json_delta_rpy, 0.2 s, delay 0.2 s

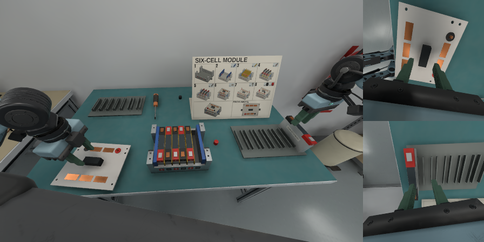R 577 -401 122, -1 1 -100, -39 92 1, 38. L 323 368 95, -1 -1 -100, 100 8 -1, 46. Base. Head 9 48. Camera 185 12 477, 66 11 -74, 16 -99 0

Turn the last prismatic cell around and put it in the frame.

{"right": {"position": {"x": 1.3, "y": -4.1, "z": -0.6}, "rotation": {"roll": -0.1, "pitch": 0.0, "yaw": -1.3}}}
